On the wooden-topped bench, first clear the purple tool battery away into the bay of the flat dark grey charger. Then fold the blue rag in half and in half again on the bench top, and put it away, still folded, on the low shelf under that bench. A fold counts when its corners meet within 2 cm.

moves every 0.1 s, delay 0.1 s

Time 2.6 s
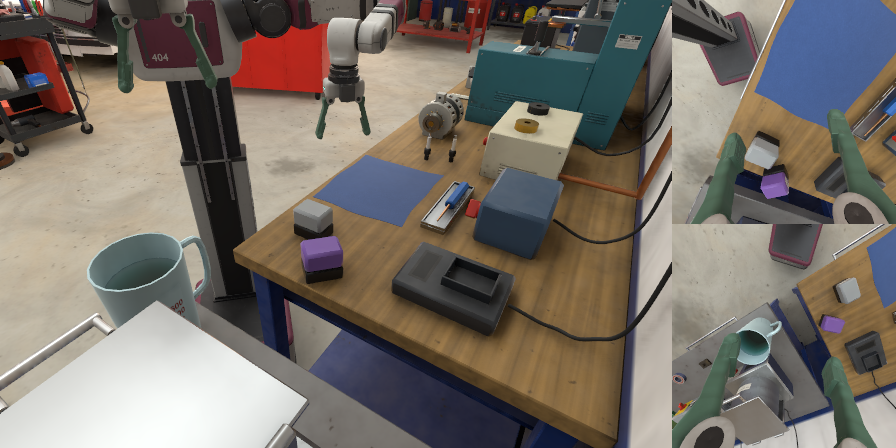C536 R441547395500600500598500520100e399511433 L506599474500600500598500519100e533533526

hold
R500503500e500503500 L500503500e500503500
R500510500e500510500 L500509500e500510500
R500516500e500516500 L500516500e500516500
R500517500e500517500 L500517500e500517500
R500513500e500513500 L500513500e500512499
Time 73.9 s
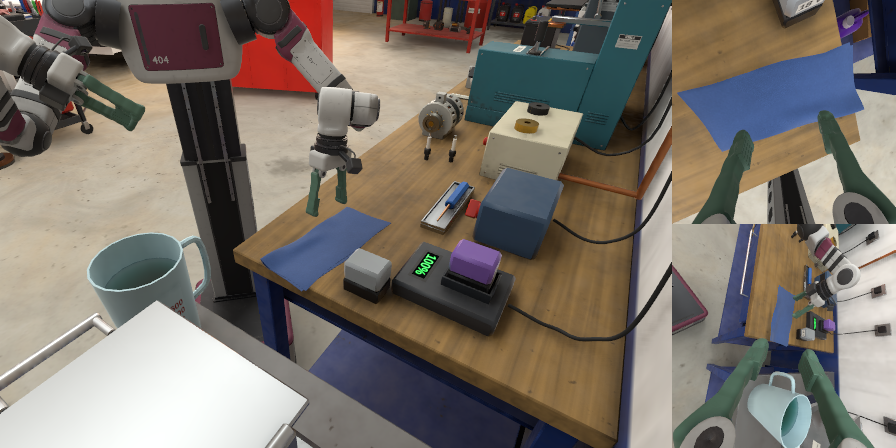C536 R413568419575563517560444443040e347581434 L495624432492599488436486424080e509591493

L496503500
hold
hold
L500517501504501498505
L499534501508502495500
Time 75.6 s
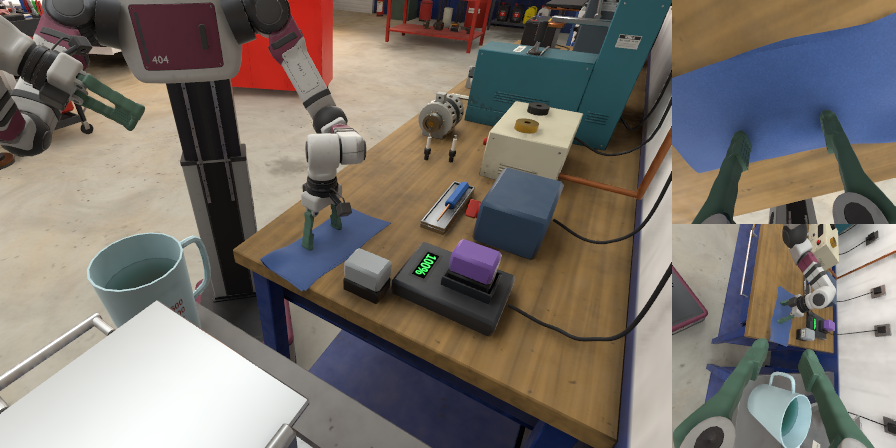C536 R413568420576563517560444443040e347581434 L494644432499600501435500424086e498598491

hold
hold
hold
hold
hold
L500505500500500501497
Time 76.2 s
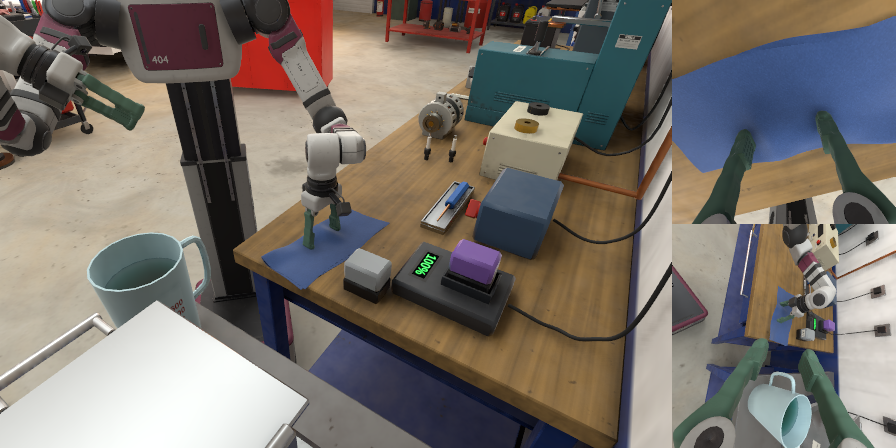C536 R413568420576563517560444443040e347581434 L493644432499600501435500424076e498598491

hold
L501505500500500501490
hold
hold
L500505500
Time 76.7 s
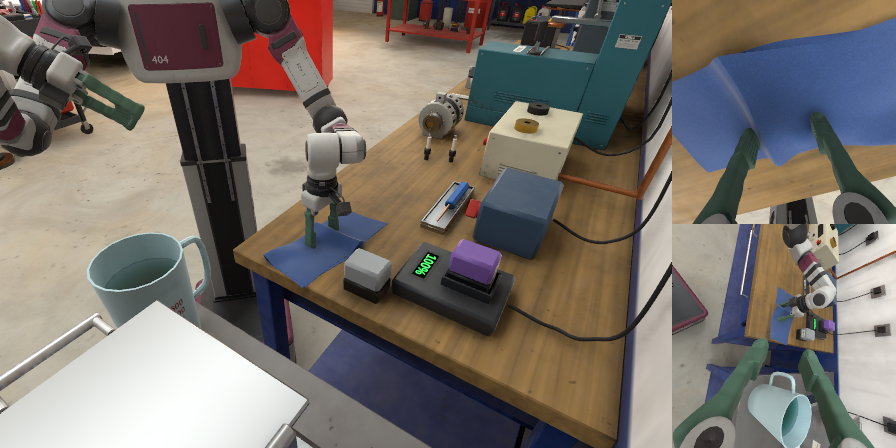C536 R413568420576563517560444443040e347581434 L493644432499600501435500424064e498598491

L500505500500499501490
hold
hold
L501505500500500501497
hold
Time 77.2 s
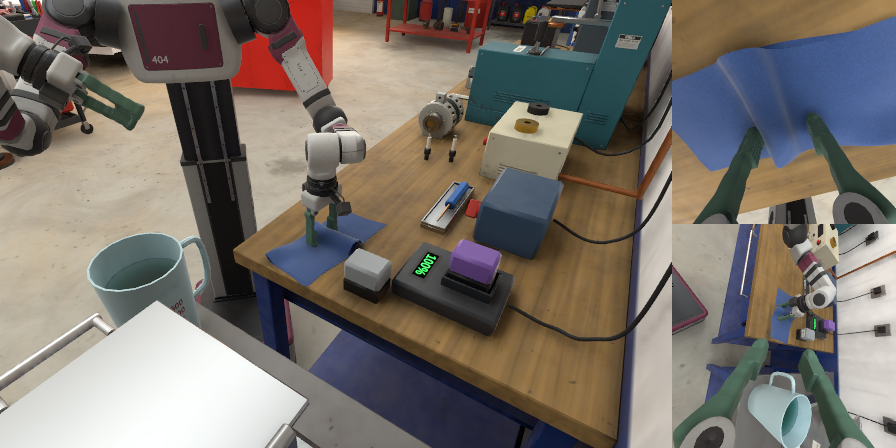C536 R413568420576563517560444443040e347581434 L493644432499600501435500424053e498598491

hold
L500505500500500500490
hold
hold
L501504500
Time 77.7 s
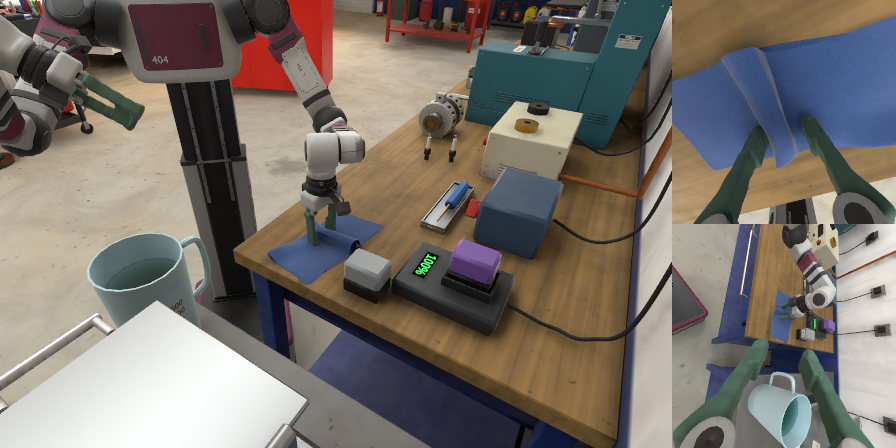C536 R413568420576563517560444443040e347581434 L493644432499600501435500424042e498598491

L501504500501500501490
hold
hold
L501504500500500500497
hold
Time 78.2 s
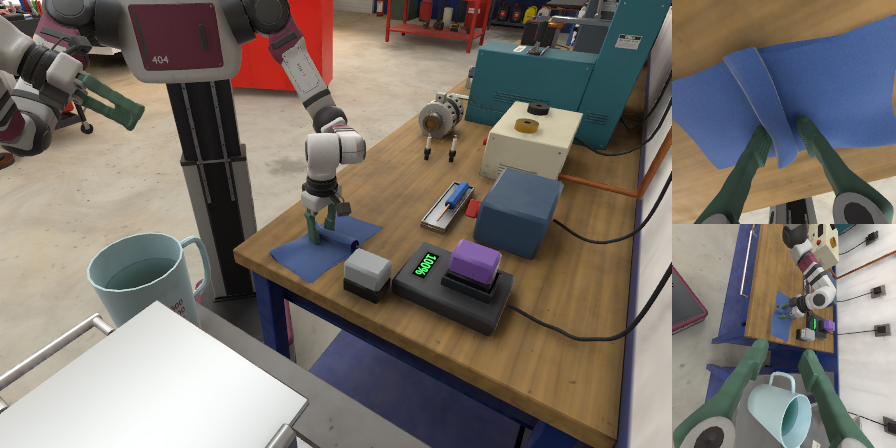C536 R413568420576563517560444443040e347581434 L493644432499600501435500424032e498598491

hold
L501504501500499501490
hold
hold
L500504500
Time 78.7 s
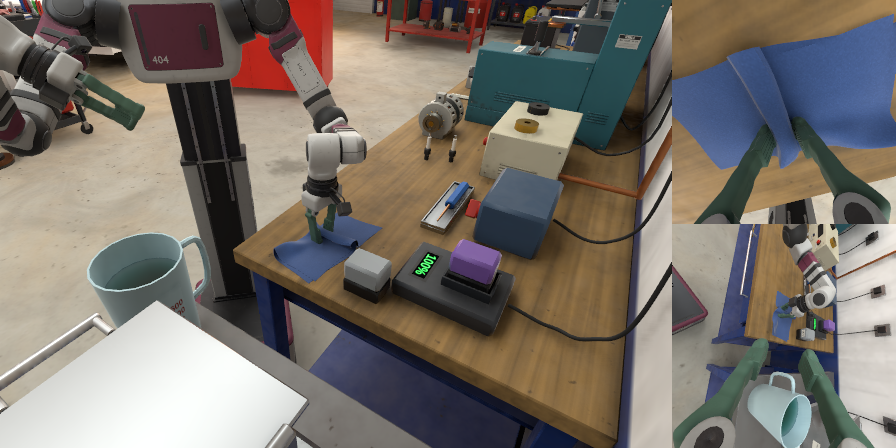C536 R413568420576563517560444443040e347581434 L493644432498600501435499424021e498598491

L500504500500500500490
L500504500501500500490
L500505500501500500491
L500504499500500500492
L500504499500500500493
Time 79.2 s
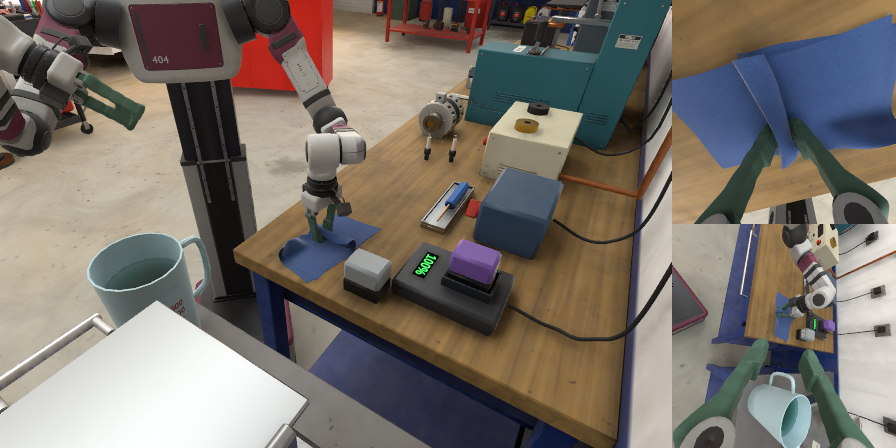C536 R413568420576563517560444443040e347581434 L493644432499600501435500424015e498598491

L501504499500500501493
hold
L500503500500500500495
hold
hold
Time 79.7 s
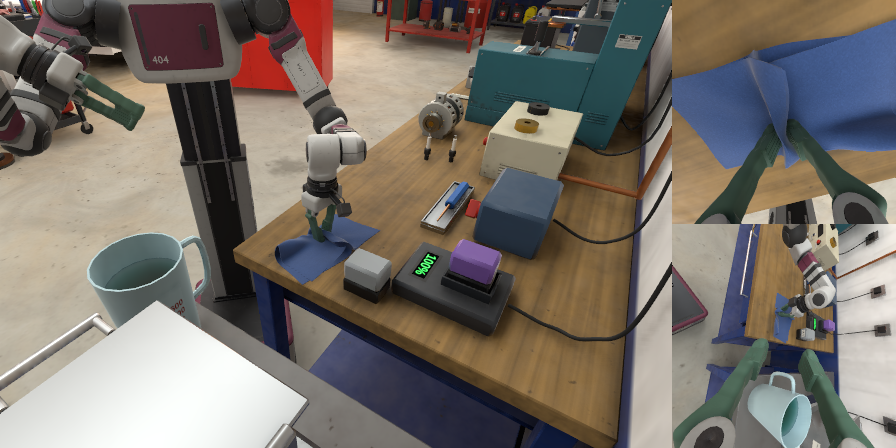C536 R413568420576563517560444443040e347581434 L493644432498600501435499424006e498598491

hold
hold
hold
hold
hold
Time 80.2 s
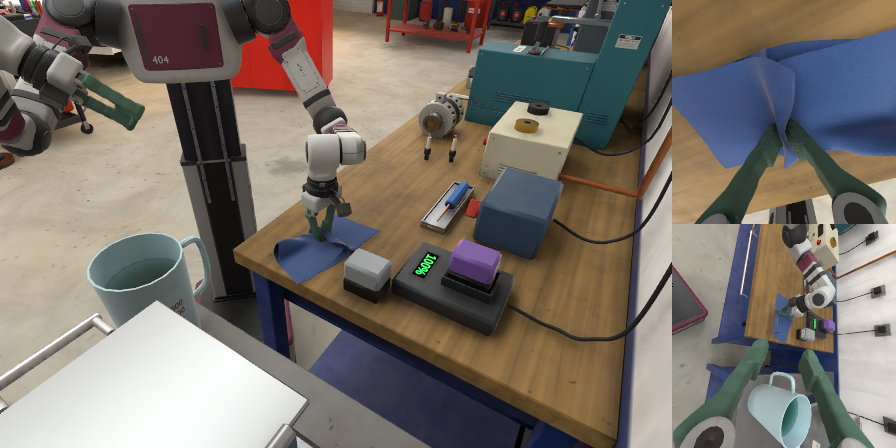C536 R413568420576563517560444443040e347581434 L493644432498600501435499424004e498598491

hold
hold
L500504500
hold
hold
L501505500
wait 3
L501496500500501501500
L501488501498502502500
